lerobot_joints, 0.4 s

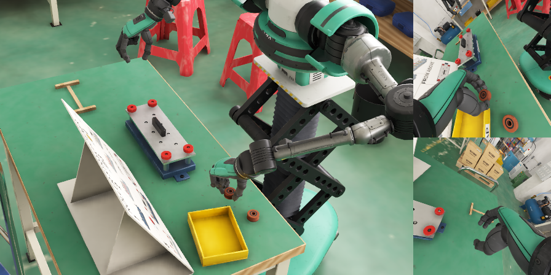R joints 93 74 -86 137 53 -84 80, 435 -233 168, 0 0 -100, 96 -28 0, 36, tips 15 22 124, 24 72 125, 6 73 125, -10 40 66, -21 40 59. L joints 95 84 -107 108 120 -53 -71, 405 294 51, 0 0 -100, -20 98 0, 22, tips 14 -26 124, 24 -64 125, 6 -63 125, -10 -41 60, -21 -40 54. Torso joints 244. Base. Camera 997 1160 1053, -40 -67 -62, -88 48 5
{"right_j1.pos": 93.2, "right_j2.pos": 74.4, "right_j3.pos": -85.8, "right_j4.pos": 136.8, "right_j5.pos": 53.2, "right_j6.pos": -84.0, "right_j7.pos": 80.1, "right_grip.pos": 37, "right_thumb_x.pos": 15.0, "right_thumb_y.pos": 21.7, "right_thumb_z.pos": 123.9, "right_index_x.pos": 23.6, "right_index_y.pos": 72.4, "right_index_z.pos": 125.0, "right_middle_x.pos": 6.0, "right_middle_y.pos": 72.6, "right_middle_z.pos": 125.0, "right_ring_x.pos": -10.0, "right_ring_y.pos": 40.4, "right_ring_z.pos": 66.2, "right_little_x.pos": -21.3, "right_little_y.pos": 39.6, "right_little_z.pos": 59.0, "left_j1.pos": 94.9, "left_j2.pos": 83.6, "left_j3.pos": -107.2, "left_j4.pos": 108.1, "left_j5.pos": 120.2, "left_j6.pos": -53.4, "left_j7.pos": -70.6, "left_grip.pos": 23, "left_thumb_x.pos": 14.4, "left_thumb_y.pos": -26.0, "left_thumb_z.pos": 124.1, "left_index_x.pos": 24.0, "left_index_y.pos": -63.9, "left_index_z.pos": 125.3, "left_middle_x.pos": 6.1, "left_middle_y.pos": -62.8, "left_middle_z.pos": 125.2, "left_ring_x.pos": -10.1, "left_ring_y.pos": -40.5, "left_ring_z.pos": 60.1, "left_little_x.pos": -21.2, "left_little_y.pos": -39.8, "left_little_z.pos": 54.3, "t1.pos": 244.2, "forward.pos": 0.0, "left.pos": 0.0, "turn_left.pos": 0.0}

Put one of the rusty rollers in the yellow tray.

{"right_j1.pos": 93.1, "right_j2.pos": 76.4, "right_j3.pos": -85.6, "right_j4.pos": 137.0, "right_j5.pos": 53.7, "right_j6.pos": -82.2, "right_j7.pos": 77.6, "right_grip.pos": 37, "right_thumb_x.pos": 14.9, "right_thumb_y.pos": 21.7, "right_thumb_z.pos": 123.9, "right_index_x.pos": 23.1, "right_index_y.pos": 72.5, "right_index_z.pos": 125.5, "right_middle_x.pos": 6.3, "right_middle_y.pos": 73.0, "right_middle_z.pos": 124.9, "right_ring_x.pos": -10.0, "right_ring_y.pos": 40.5, "right_ring_z.pos": 65.4, "right_little_x.pos": -21.4, "right_little_y.pos": 38.7, "right_little_z.pos": 59.8, "left_j1.pos": 96.3, "left_j2.pos": 75.2, "left_j3.pos": -105.7, "left_j4.pos": 85.3, "left_j5.pos": 129.7, "left_j6.pos": -64.0, "left_j7.pos": -83.1, "left_grip.pos": 8, "left_thumb_x.pos": 15.6, "left_thumb_y.pos": -37.0, "left_thumb_z.pos": 121.6, "left_index_x.pos": 23.0, "left_index_y.pos": -57.5, "left_index_z.pos": 123.6, "left_middle_x.pos": 5.8, "left_middle_y.pos": -58.0, "left_middle_z.pos": 123.5, "left_ring_x.pos": -10.1, "left_ring_y.pos": -41.6, "left_ring_z.pos": 56.9, "left_little_x.pos": -21.2, "left_little_y.pos": -40.4, "left_little_z.pos": 52.1, "t1.pos": 245.4, "forward.pos": -0.1, "left.pos": -0.2, "turn_left.pos": 0.0}
